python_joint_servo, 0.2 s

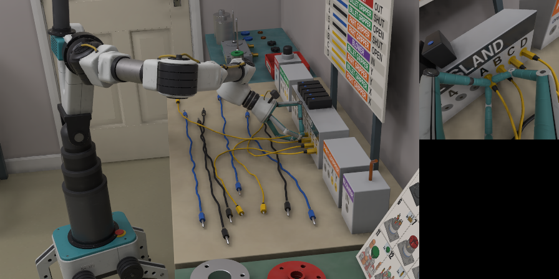R joints 118 71 -125 113 -150 73 60, 646 -504 42, 66 -53 -54, -72 -22 -66, 7, tips 0 -3 162, 11 6 168, -12 5 168. Torso joints 252. Base. Camera -251 -1905 877, 33 83 -45, 91 -40 -6
arm.servo_j([2.068, 1.234, -2.180, 1.980, -2.622, 1.273, 1.046])
arm.gripper.move(0.007)
arm.move_thumb(0.000, -0.003, 0.162)
arm.move_index(0.011, 0.006, 0.168)
arm.move_middle(-0.012, 0.005, 0.168)
torso.move(0.252)
base.move(0.000, 0.000, 0.000)

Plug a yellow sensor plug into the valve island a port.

arm.servo_j([2.068, 1.234, -2.180, 1.984, -2.622, 1.277, 1.047])
arm.gripper.move(0.010)
arm.move_thumb(0.000, 0.000, 0.163)
arm.move_index(-0.016, -0.005, 0.146)
arm.move_middle(0.017, -0.005, 0.144)
